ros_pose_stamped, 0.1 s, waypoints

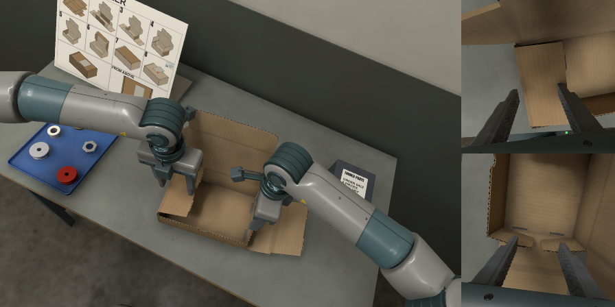R 541 -273 85, -1 0 -100, 100 -6 -1, 67. L 551 -60 106, -1 -9 -100, -8 -99 9, 64. Camera 266 -156 806, 51 -2 -86, 20 -97 14
right_pose: {position: {x: 0.5409, y: -0.2732, z: 0.0846}, orientation: {x: -0.729, y: -0.684, z: 0.003, w: 0.001}}
right_gripper: {position: 0.0668}
left_pose: {position: {x: 0.5513, y: -0.0595, z: 0.1055}, orientation: {x: 0.998, y: -0.040, z: -0.004, w: 0.045}}
left_gripper: {position: 0.0642}

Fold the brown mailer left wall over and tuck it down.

right_pose: {position: {x: 0.5407, y: -0.2719, z: 0.0796}, orientation: {x: -0.730, y: -0.683, z: -0.002, w: -0.001}}
right_gripper: {position: 0.0677}
left_pose: {position: {x: 0.5516, y: -0.0601, z: 0.1049}, orientation: {x: 0.998, y: -0.041, z: -0.006, w: 0.048}}
